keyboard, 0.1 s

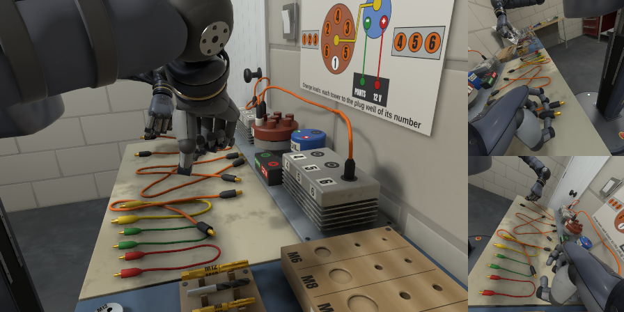R -70 177 407, -17 98 2, 13 0 99, 12, tips 17 28 107, 17 66 108, 6 43 74, -10 40 66, -22 39 60. L -263 283 881, -29 94 -15, -30 6 95, 4, tips 19 -32 108, 25 -57 109, 7 -45 62, -10 -43 56, -22 -42 50. Base. Camera 321, -2 37 93, 100 6 0

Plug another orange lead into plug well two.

L> d11 r7 w2 i3 q3 l4 x4
